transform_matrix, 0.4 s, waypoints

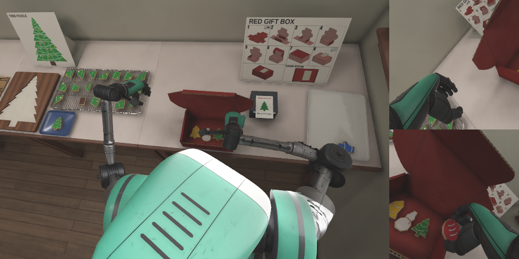R 415 -50 922, 5 -5 -100, 100 -2 5, 51, tips 15 14 125, 24 79 125, 6 80 125, -10 42 56, -22 42 51. L 502 338 977, 0 0 -100, -94 35 0, 36, tips 15 -22 124, 21 -72 126, 4 -72 125, -12 -73 121, -27 -75 109. Base. Camera 65 -44 1764, 36 16 -92, 13 -98 -12
right matrix: 0.018 0.998 0.052 0.415 0.999 -0.015 -0.046 -0.050 -0.045 0.053 -0.998 0.922; gripper: 0.051; thumb: 0.015 0.014 0.125; index: 0.024 0.079 0.125; middle: 0.006 0.080 0.125; ring: -0.010 0.042 0.056; little: -0.022 0.042 0.051
left matrix: -0.350 -0.937 0.004 0.502 -0.937 0.350 -0.003 0.338 0.001 -0.005 -1.000 0.977; gripper: 0.036; thumb: 0.015 -0.022 0.124; index: 0.021 -0.072 0.126; middle: 0.004 -0.072 0.125; ring: -0.012 -0.073 0.121; little: -0.027 -0.075 0.109
base: 0.000 0.000 0.000

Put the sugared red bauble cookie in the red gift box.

right matrix: 0.017 0.999 0.046 0.419 0.999 -0.015 -0.043 0.098 -0.042 0.047 -0.998 0.911; gripper: 0.036; thumb: 0.014 0.023 0.124; index: 0.024 0.074 0.124; middle: 0.006 0.076 0.124; little: -0.021 0.042 0.051
left matrix: -0.350 -0.937 0.004 0.502 -0.937 0.350 -0.004 0.338 0.002 -0.005 -1.000 0.977; thumb: 0.015 -0.021 0.124; ring: -0.012 -0.072 0.121; little: -0.028 -0.074 0.109
